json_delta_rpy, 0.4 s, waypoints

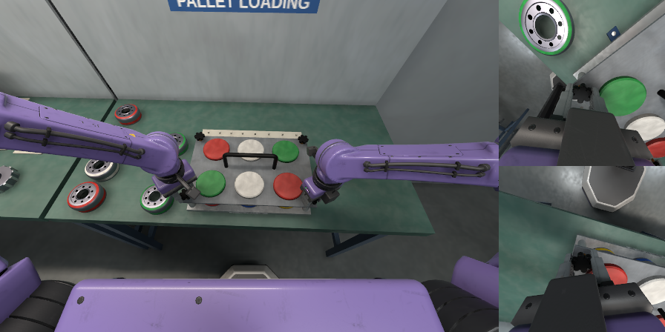R 352 -189 98, 0 0 -100, -41 91 0, 34. L 366 194 106, 0 0 -100, 61 -79 0, 34. Base. Head 0 57. Camera 120 0 646, 54 0 -84, 0 -100 0

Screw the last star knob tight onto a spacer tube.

{"right": {"position": {"x": -1.0, "y": -0.7, "z": 0.8}, "rotation": {"roll": 0.3, "pitch": -0.4, "yaw": -54.5}, "grip": 0.22}, "left": {"position": {"x": 0.4, "y": -0.5, "z": 0.1}, "rotation": {"roll": 0.0, "pitch": 0.0, "yaw": -53.6}, "grip": 0.22}, "base": {"forward": -0.5, "left": 0.0, "turn_left": 0.0}}
